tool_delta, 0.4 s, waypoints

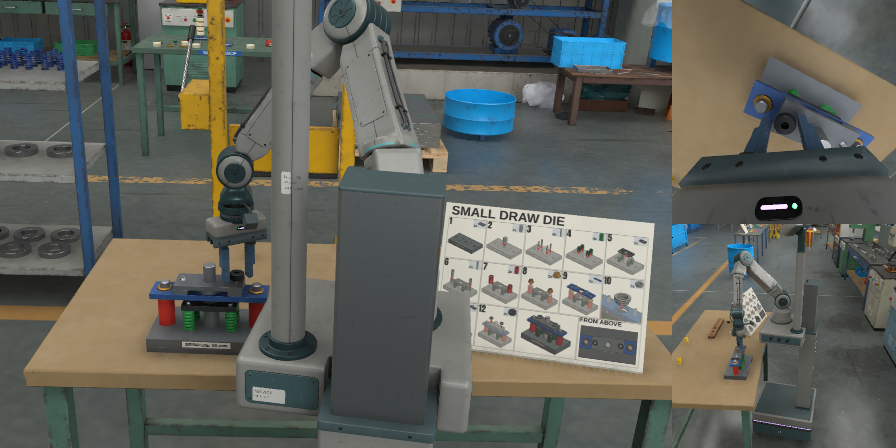R -177 660 1379, 0 100 0, -86 0 -50, 39. Base. Camera 809, 1 37 93, 100 -3 0

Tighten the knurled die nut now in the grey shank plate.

R499501500500500487500 B500500500
